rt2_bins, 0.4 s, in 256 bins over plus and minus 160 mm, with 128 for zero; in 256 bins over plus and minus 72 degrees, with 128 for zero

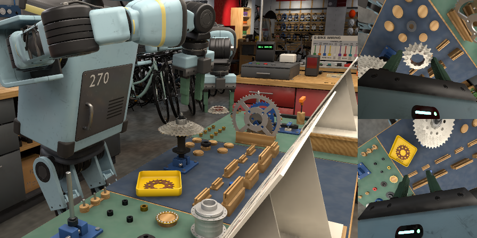R 449 -102 266, -11 12 -99, 28 96 9, 44. L 416 191 170, 0 0 -100, 88 47 0, 75. Camera 833 -931 451, -44 86 -26, 89 45 0

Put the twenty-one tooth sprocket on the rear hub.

0 149 122 131 121 122 144 167 119 107 143 128 128 128 105
